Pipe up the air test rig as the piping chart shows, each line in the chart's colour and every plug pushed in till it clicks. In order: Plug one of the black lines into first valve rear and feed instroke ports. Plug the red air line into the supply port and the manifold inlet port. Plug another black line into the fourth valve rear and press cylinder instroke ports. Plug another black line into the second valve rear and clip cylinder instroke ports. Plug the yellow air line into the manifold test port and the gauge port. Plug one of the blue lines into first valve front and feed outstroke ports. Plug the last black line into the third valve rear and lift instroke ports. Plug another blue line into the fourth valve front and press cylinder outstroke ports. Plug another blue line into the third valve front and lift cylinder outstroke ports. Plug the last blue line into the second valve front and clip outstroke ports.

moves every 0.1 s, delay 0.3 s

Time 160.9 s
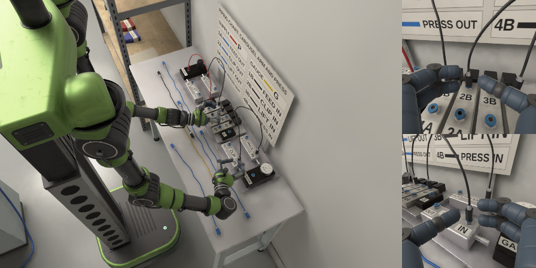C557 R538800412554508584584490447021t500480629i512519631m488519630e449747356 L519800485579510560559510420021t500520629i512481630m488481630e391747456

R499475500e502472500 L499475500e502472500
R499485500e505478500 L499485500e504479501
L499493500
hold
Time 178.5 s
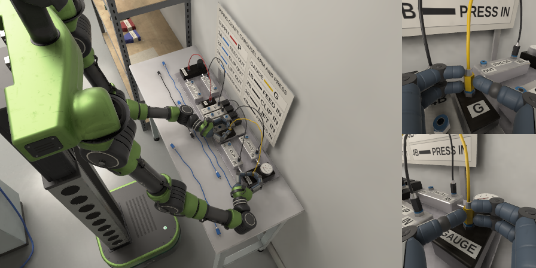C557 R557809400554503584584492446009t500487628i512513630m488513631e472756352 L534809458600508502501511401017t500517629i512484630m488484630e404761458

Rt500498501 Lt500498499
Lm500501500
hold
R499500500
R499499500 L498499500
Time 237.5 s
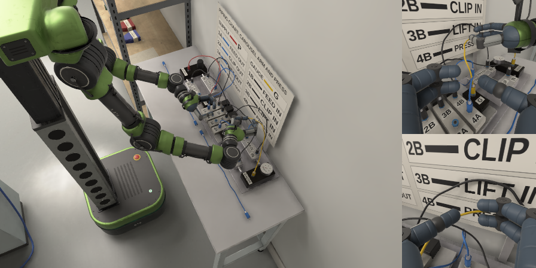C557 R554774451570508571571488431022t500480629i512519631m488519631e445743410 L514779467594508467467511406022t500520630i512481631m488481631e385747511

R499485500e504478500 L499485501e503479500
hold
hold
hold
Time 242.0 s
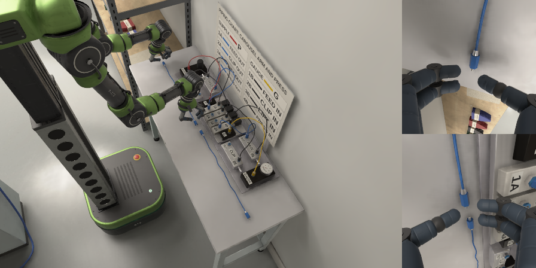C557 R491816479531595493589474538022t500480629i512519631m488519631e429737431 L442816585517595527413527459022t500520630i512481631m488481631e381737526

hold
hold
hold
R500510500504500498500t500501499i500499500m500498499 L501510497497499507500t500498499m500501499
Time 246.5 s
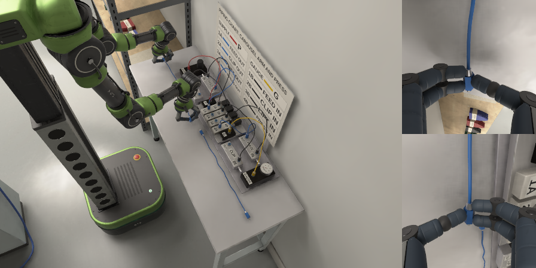C557 R485817478526596492590478538006t500489628i512512631m488511631e427737430 L445816582510596525412521457005t500511628i512488630m488488631e385736528

hold
Ri500491495m500491494 Lt500492495
Rt500509495m500490494 Lt500491495i500510494m500510494
R499499499i500490495
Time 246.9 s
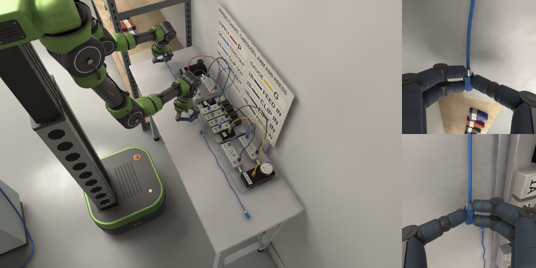C557 R485817478526596492590478538005t500489628i512512631m488511631e427737429 L445817582510596525412521457005t500510628i512488631m488488631e385736528

Lt500491495i500511494m500511494
Rt500510494i500490494m500489493 L499498499500500499500
R499498499503502498500i500489494 L499497499499499497500t500490494i500512493m500512493
R499496499506504495500t500511494m500488493 L499494499498497494500
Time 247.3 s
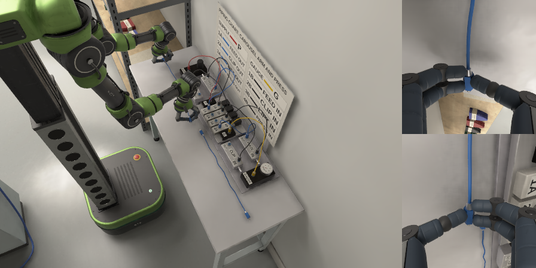C557 R484817478527596492590478538005t500489628i512511631m488511631e427737429 L444817581510596525412521457005t500510628i512488631m488489631e385736528

R499493498512507491500t500512492i500489493m500489493 L499490498496494490500
R499490497517510488500 L500485497494492486500t500489494i500513492m500512492
R499487496522512485500t500513492i500488493m500488493 L500481495492490482500t500487491
R499485496525514483500t500513492 L501479492491489480500
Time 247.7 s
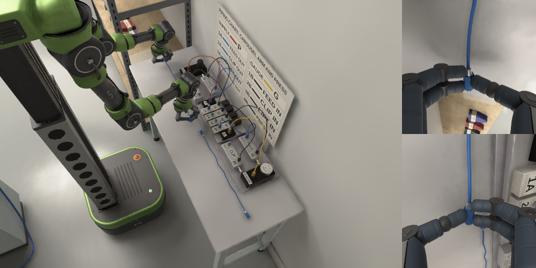C557 R485816478530595496590473533004t500490627i512511631m488511631e424738426 L445815581515596524414525455004t500510627i512488631m488489631e383737527

R500483496526514481500i500487492m500487492 L503477489490488479500
R501482496527514481500t500513492 L506476486490488479500t500487492m500514492
R503481496527513481500 L508475482490488479500t500486491i500514491m500514491
R504480496528513481500t500514491i500486491m500486491 L511475478490488479500
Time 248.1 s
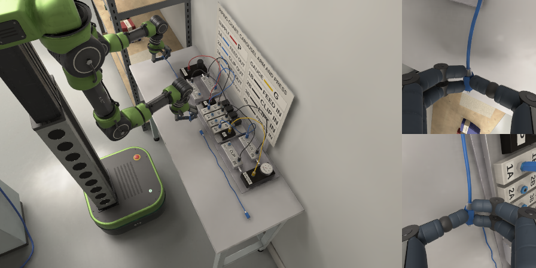C557 R485811477547587513587452511003t500491627i512512631m488511631e411740414 L445809579532593518427536442003t500509626i512488631m488489631e376738524

R506480495528512481500 L513475473490488479500
R507480495528512481500 L516476468490488479500
R509480495529512481500t500515490i500485491m500485491 L520477462490488479500
R511480495529511482500 L523477457490488478500
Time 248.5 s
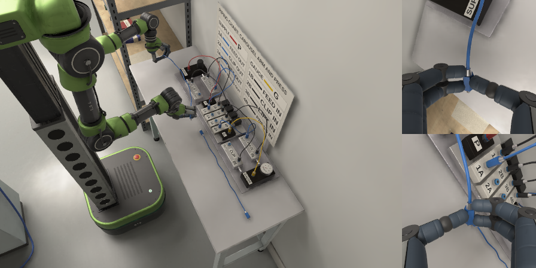C557 R487805477566569529575436482003t500491627i512512631m488511631e398738403 L449801573550585514445544429003t500509626i512488631m488489631e369739518

R514480494530511483500 L527478451489487477500
R516481494530512485500 L531479446489487476500
R519482493529512486500 L535482441489487476500
R522483493528513488500 L539484439489487475500
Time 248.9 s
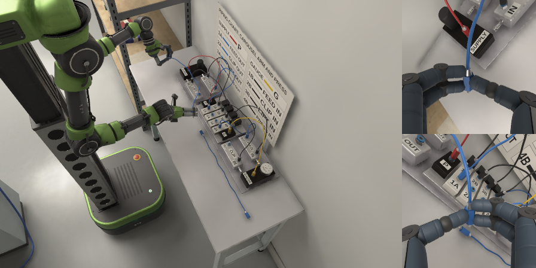C557 R491798476581544538558434452003t500491626i512512631m488511631e389735398 L457794560567573513466546418003t500509626i512488631m488489631e361739511

R525485494527513491500 L541488438488486475500
R528486495527514494500 L543491438488486474500
R530489497526514497500 L545496440487486473500
R532492498524514500500 L546499445487486473500
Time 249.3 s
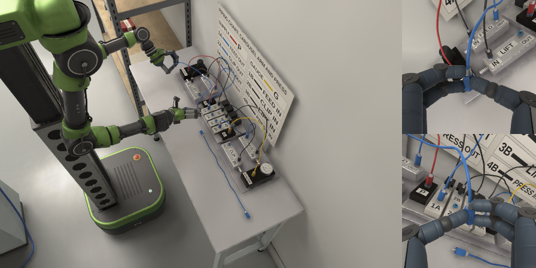C557 R498792474591521536542447426003t500491626i512512631m488511631e388735399 L470788541582555517491541409003t500509626i512488631m488489631e351738506

R531496500521514502500 L543504454488486475500
R530499501518514504500 L539508465489487477500
R526502503515513505500 L533511476491489481500
R523504504512511505500 L527513486493490484500
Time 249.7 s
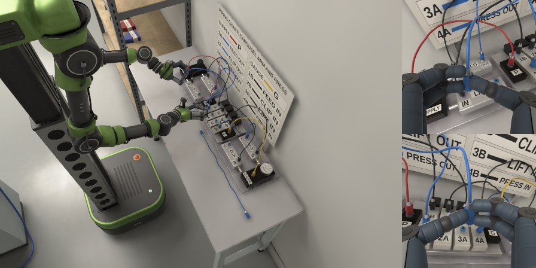C557 R508789473596511526528469409003t500491626i512512631m488511631e394737403 L485786523591533524516527405003t500509626i512488631m488489631e350738511

R517504504509509504500 L519511493495492488500
R512502503506506503500 L513509498496494491500
R506501501504504502500
hold
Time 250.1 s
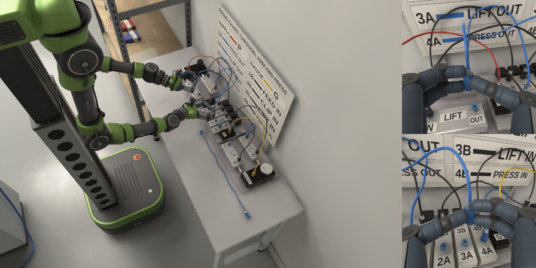C557 R516790474598513515517484403003t500491626i512512631m488512631e401739407 L495789517593517533531514406003t500509626i512488631m488489631e360739514

L500500499
L500499499
hold
hold
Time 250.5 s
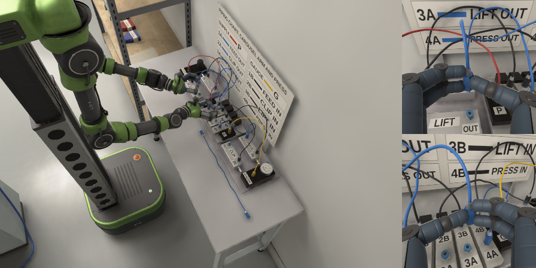C557 R518791475598514512514488402003t500491626i512512631m488512631e403739408 L497791517592514535534510407003t500509626i512488631m488488631e363740514

hold
hold
R500499501
L499499501
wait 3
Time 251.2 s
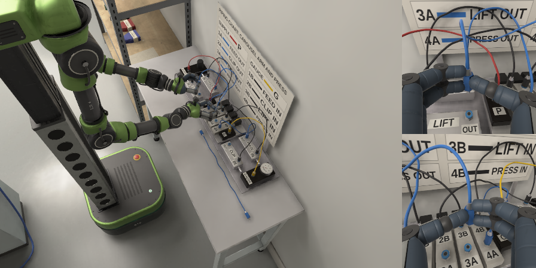C557 R518791475598514512514488402003t500491626i512512631m488512631e403739408 L497791517593514535534510407003t500509626i512488631m488488631e363740514

R499506500501500498500 L500507499500500498500
R499514500502500497500 L500515499501500497500
R499525500502500496500 L500526498501500495500
R500531500502500495500 L499532499502499495500
R500531499 L499532500
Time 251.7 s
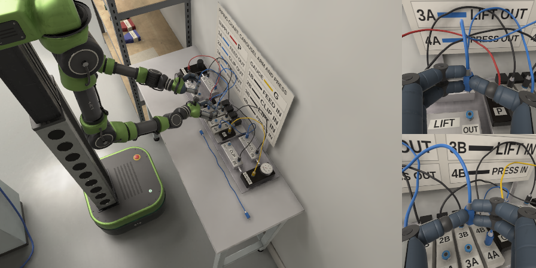C557 R518791475598513512514488402003t500491626i512512631m488512631e404739409 L497791517593513535534510407003t500509626i512488631m488488631e365740514

R500528499 L499528501501499498500
R499522499 L499523501
R498519499 L498518500
R498515499 L498515500
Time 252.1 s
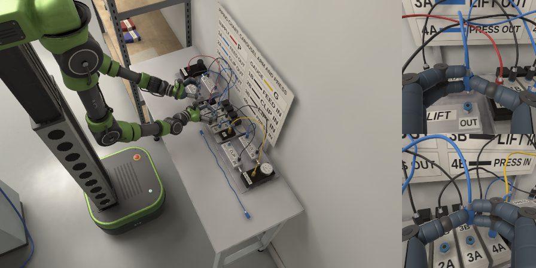C557 R518801475599508513514489402003t500491626i512512631m488512631e411740413 L497801517593508536535510407003t500509626i512488631m488488631e374739514

R499513499 L498514500
R499511499 L499512500
R498511499 L498511500
R499510499 L498510500
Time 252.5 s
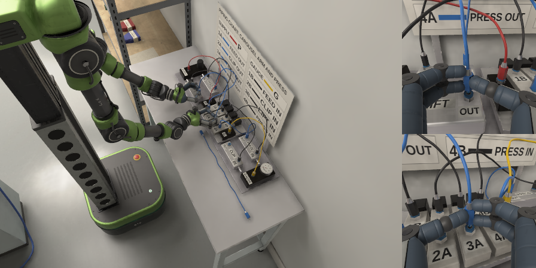C557 R518807475599508513513489401003t500491626i512512631m488512631e415739416 L497807517593507536535510407003t500509626i512488631m488488631e381738514

hold
hold
hold
R498504499
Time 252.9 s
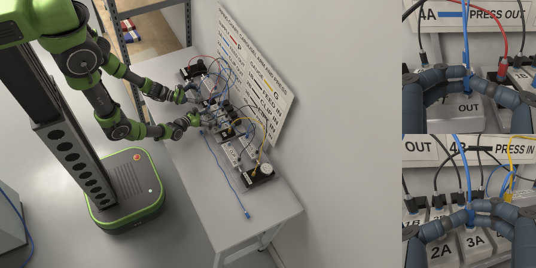C557 R518808475599507513514490401003t500492626i512512631m488512632e417739418 L497809517593507536535510407003t500509626i512488631m488488631e384737514

hold
R498502499 L498503500
R498499500 L499500499
R498497500 L499498499
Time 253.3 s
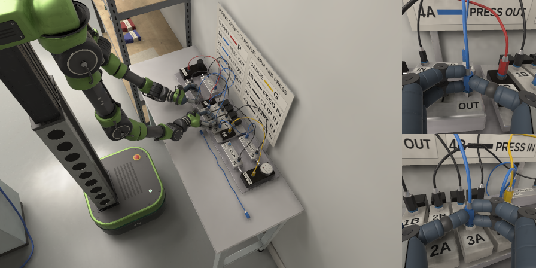C557 R518809475599507513513490401003t500492626i512512631m488512632e417739418 L497809517593507536535510407003t500508626i512488631m488488631e384737514

hold
R498497500501500500500
hold
L499498499
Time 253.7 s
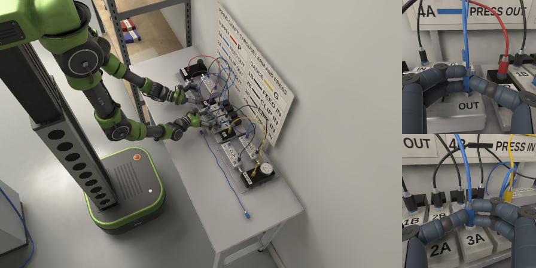C557 R518809475599508513513489401003t500492627i512512631m488512632e416740417 L497809517593508536535510407003t500508626i512488631m488488631e382738514

hold
Rm500484490 L499498499500500499500t500486491i500515491m500515491
R498498500t500509494i500489493m500489493 Lt500491494i500510493m500510493
Rt500498500i500499497m500499497 Lt500502500i500501497m500501497
Rt500490503i500506499m500506499 L500499499t500510503i500494499m500494499
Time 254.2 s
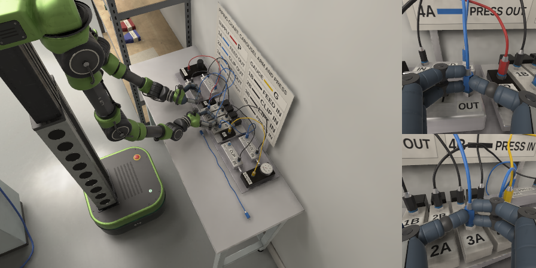C557 R518809475599508513513490401003t500491627i512512631m488512632e416739417 L497809517593508536535510407003t500508626i512488631m488488631e382738514

Rt500488503i500507499m500507499 Lt500512504i500493500m500493500
Rt500488503i500508500m500507499 Lt500512504i500493500m500493500
R500500500t500495501i500504500m500504500 L499500500t500505501i500497500m500496500
Rt500499500i500501500m500501500 Lt500501500i500499500m500499500
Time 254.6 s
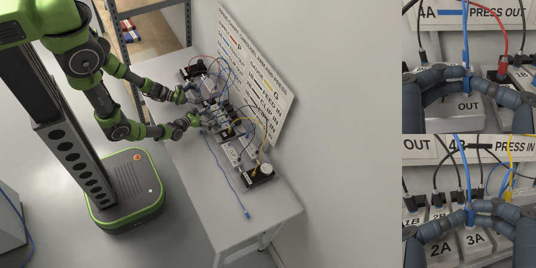C557 R518808475599508513513490401014t500484629i512515630m488515630e416739417 L497809517593507536535510407014t500515628i512484630m488484630e383738514

hold
Rt500501500 Lt500499500m500501500
hold
R498498500 L498499500
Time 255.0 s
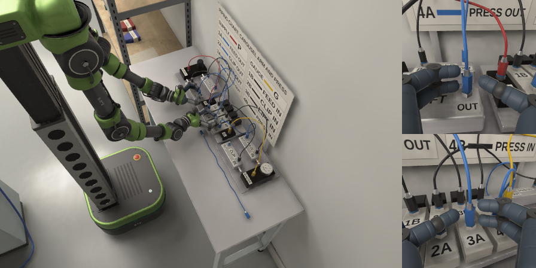C557 R518809475599508513513490401022t500480629i512519630m488519630e416739417 L497809517593507536535510407022t500520629i512481630m488481631e383738514

R497496499 L497496499
R492492499 L492492497
R485487498 L486487495
R478485497498499501500 L479484492501501500500
R473483495496498502500 L474483490501501501500
R474486495492496503500 L475485490503502501500
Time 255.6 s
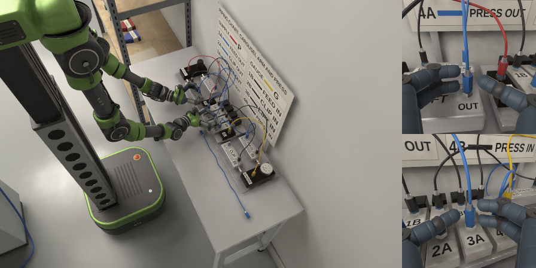C557 R517807475599508513513490401022t500480629i512519630m488519630e413740415 L496808517593507536535510407021t500520629i512481630m488481630e378739514

R479488494489494505500 L479488492503502502500
R486492494487493506500 L485492495504503502500
R491493493487493507500 L488495497504503503500
R493495493487494507500 L490496498505503503500
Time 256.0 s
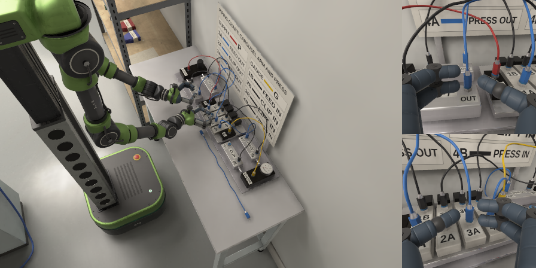C557 R509803474598512515516485402022t500480629i512519630m488519630e402739407 L489803514593508535534512407021t500520629i512481630m488481630e365740514

R494495492486494507500 L490497498505503503500
R493496492486494507500 L490496498505503503500
R494495491484493508500 L488496499506504505500
R494496489482492510500 L486496499507504506500
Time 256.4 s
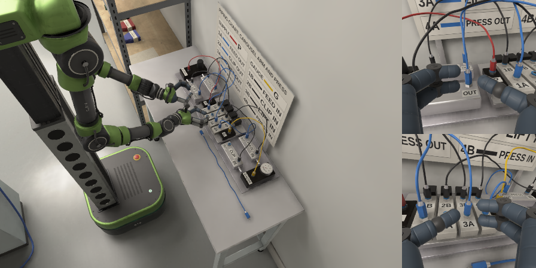C557 R506801472596521520526474407022t500480629i512519630m488519630e396738404 L485801513594509532531517406021t500520629i512481630m488481630e359739514

R496497486478490512500 L485496501509505508500
R498498481475489514500 L483497503510506510500
R501500476473487515500 L482498505512507512500
R504500472472486516500 L482500508513508515500
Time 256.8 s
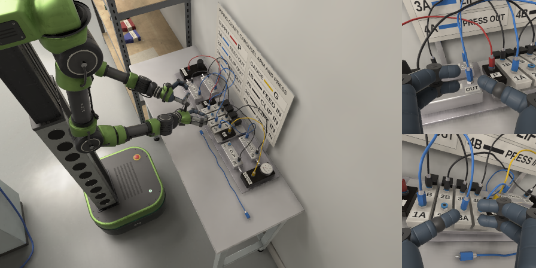C557 R504799470591533524537461416022t500480629i512519630m488519630e392737403 L482800512595513529525525407021t500520629i512481630m488481630e353739514

R507502468473485516500 L483503511514509519500
R509504465474485516500 L484506515514509523500
R510506462478484514500 L486508518514509527500
R511508461481484512500 L488510520513509530500
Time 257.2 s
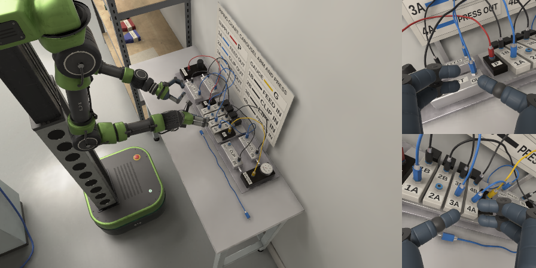C557 R504800463580554524555447436022t500480629i512519630m488519630e393737407 L476800513595522523513539409021t500520629i512481630m488481630e346738513

R510509464486485509500 L491510519512509532500
R509510468489485507500 L493510518511509533500
R507510474493486505500 L495509514510509533500
R506509479495488503500 L497508511508509531500
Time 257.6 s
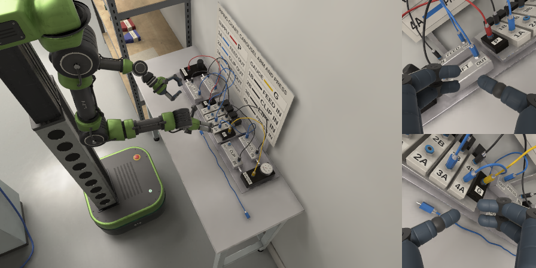C557 R507802451567571522572443461022t500480629i512519630m488519630e400739411 L472803518588545517490552415021t500520629i512481630m488481630e346738511

R503507486496490501500 L499506507506508526500
R502504491497493500500 L500504504504506520500
L500502502503504513500
hold
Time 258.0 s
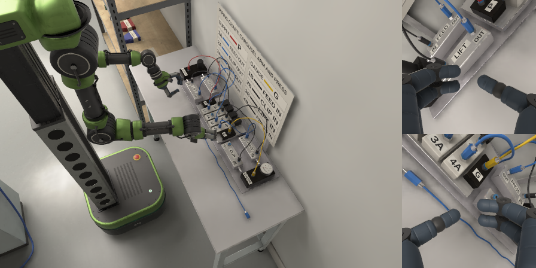C557 R509806443560576525580445477022t500480629i512519630m488519630e406739413 L470806522569571515463553423021t500520629i512481630m488481630e357739512

R499500500500499500500 L499500500
R499500500 L499500499500500501500
hold
hold
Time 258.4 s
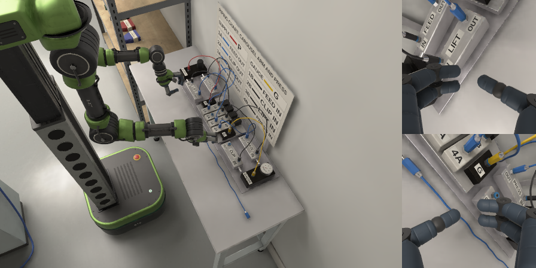C557 R510807441559577527581444482022t500480629i512519630m488519630e407739413 L470808523559579515452549427021t500520629i512481630m488481630e362740513

B500498500
B500492500
B500482500
B500470500
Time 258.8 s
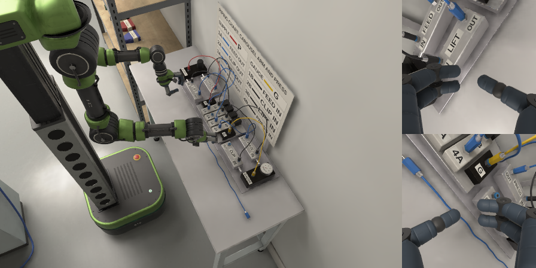C557 R510807441558577527581444482022t500480629i512519630m488519630e407739413 L470808523558580515452549427021t500520629i512481630m488481630e362740513

B500460500
B500451500
B500444499
B500439499
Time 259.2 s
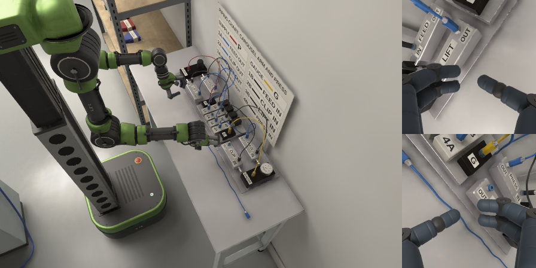C557 R514806432559577527581444482022t500480629i512519630m488519630e412739403 L475808514558580515452548427021t500520629i512481630m488481630e367740503

B501437500
B501436500
B500437500
R499499500 B500440500
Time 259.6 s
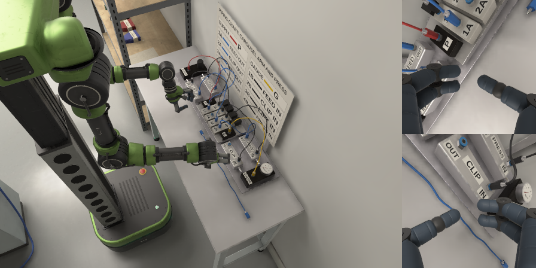C557 R525807408558577527581444482022t500480629i512519630m488519630e422739381 L486808490558580515452549427021t500520629i512481630m488481630e378740481

B500446500
B500453499
B500461499
B500471500
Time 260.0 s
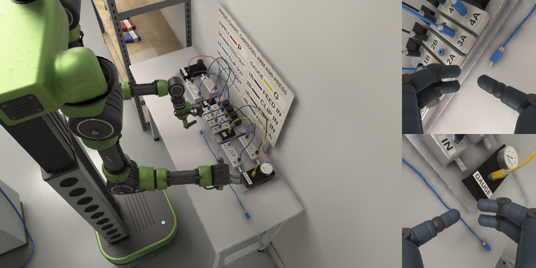C557 R536807385558577527581445482022t500480629i512519630m488519630e433739358 L497808467558580515452549427021t500520629i512481630m488481630e389740458

B500482500
hold
hold
hold
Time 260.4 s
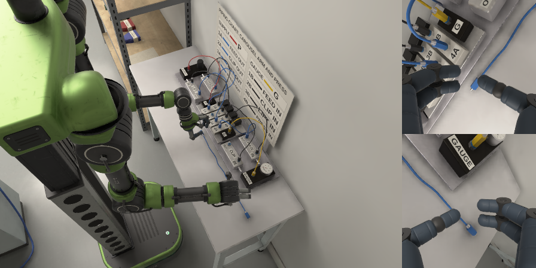C557 R542807373558577527581445482022t500480629i512519630m488519630e438739346 L503808455558580515452549427021t500520629i512481630m488481630e394740446

hold
hold
hold
hold
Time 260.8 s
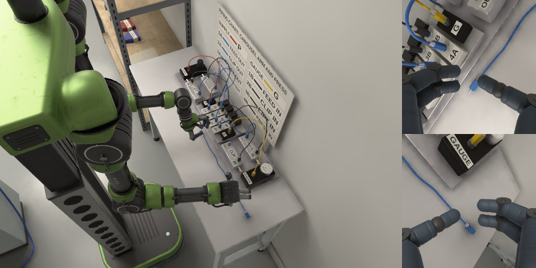C557 R541807374559577527581444482022t500480629i512519630m488519630e439739346 L502808456558580515452549427021t500520629i512481630m488481630e394740446

hold
hold
hold
R499498500500500499500 L499498500503501498500
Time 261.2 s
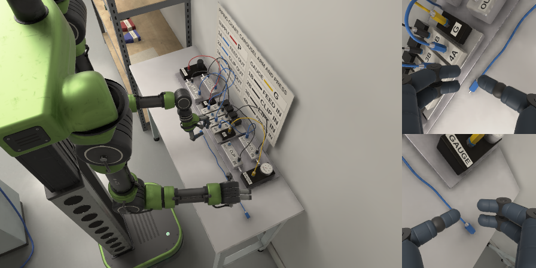C557 R542807373558577527581445482022t500480629i512519630m488519630e439739346 L503808455558580515452549427021t500520629i512481630m488481630e394740446

R500496498500499498500 L498497500507502496500
R500494496499497496500 L497494500514504493500
R502492492497496495500 L496492502520505490500
R504491487493493495500 L495491504525505489500
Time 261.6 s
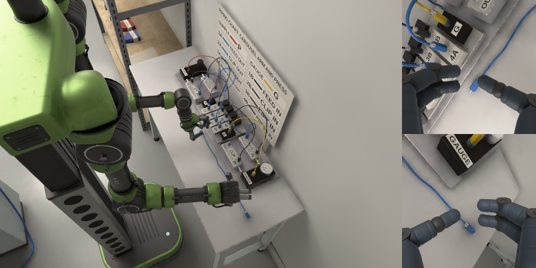C557 R542806374559576527581444482022t500480629i512519630m488519630e438739346 L502807456560579516452551429021t500520629i512481630m488481630e393740446

R507491482488491497500 L494492507526505491500
R510495477483489501500 L494495509523504499500
R512500474479488505500 L495499511518504508500
R513507475477488509500 L496504511510503519500
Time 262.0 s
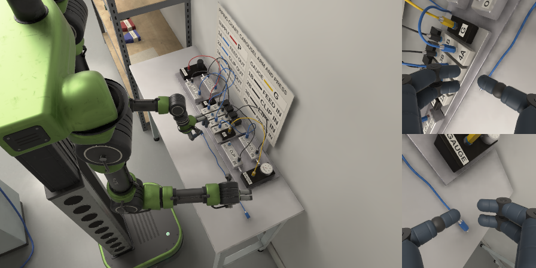C557 R543804370561575527579439491022t500480629i512519630m488519630e438739346 L501805457568566530455571446021t500520629i512481630m488481630e386739446

R511512479477489512500 L497509510504502527500
R509516484478490513500 L498513509498502532500
R506518488480491514500 L499516507495502534500
R504519492481492513500 L499518505493502533500
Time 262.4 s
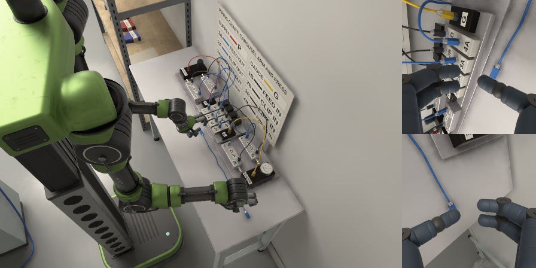C557 R547806362552584516583446515022t500480629i512519630m488519630e447739347 L500806461560571538442571459021t500520629i512481630m488481630e392739447

R503519495483493513500 L500518503493502531500
R501517498487494510500 L500516502494501526500
R501512499490495508500 L500512501495501520500
R499507500
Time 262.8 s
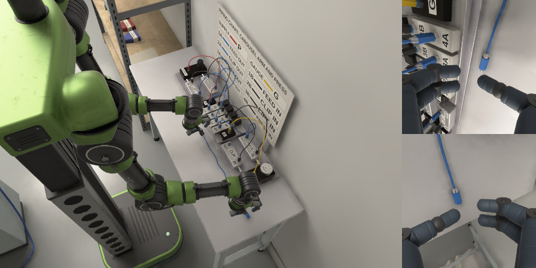C557 R548812358538592501587464533022t500480629i512519630m488519630e459738349 L499812463532589532420543458021t500520629i512481630m488481630e411738447

hold
hold
hold
hold
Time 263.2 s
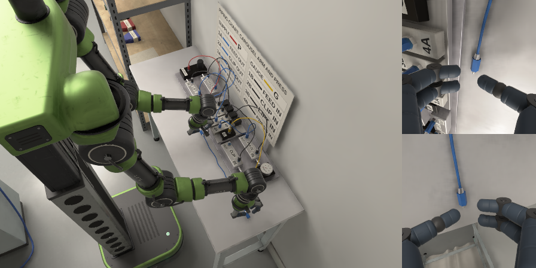C557 R549816358532595494588473540022t500480629i512519630m488519630e464737351 L499816463516595528414527457021t500520629i512481630m488481630e422736448

hold
hold
hold
R499500500
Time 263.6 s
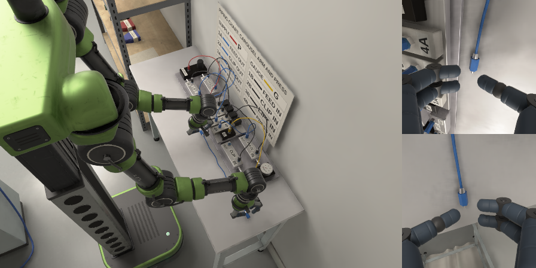C557 R549816358531595494588473540022t500480629i512519630m488519630e464737351 L499816463516595528414527457021t500520629i512481630m488481630e422736449

hold
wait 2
R500510501497501507500 L500512500499501496500
R499519502494502513500t500504498i500498499m500497499 L500523500499503492500t500496498i500503499m500503499
R500522502493502515500t500502500i500498500m500498500 L500526501499503492500t500498500i500502500m500502500
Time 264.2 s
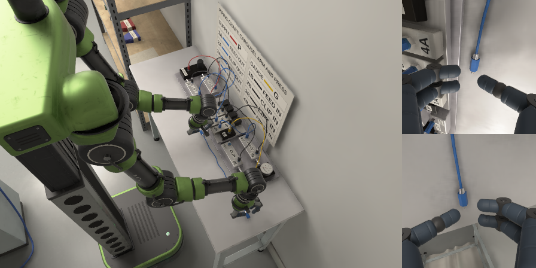C557 R549816358531595494588473540022t500480629i512519630m488519630e464737351 L499816463516595528414527457021t500520629i512481630m488481630e422736449

R499518502494501514500t500505498i500496499m500496499 L500521501499502494500t500495498i500504499m500504499
R498510501496500510500t500500501i500499501m500499501 L499512501t500501500i500500501m500500501
R498505500497500506500t500504498i500497499m500497499 L498506500499500499500t500501501i500500501
R497502500t500499501i500501501m500501501 L495502498498500503500m500499501
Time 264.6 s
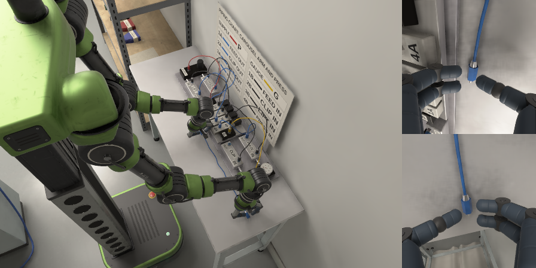C557 R549822358518598488591488540017t500483629i512517630m488517630e476733354 L500823463523594526415533459017t500517629i512483630m488484630e420737449

R498501500t500499501 L492501497496500508500
R498502500i500501501 L489500495494500513500
L486500494493500515500
R499502500 L484500493494500512500
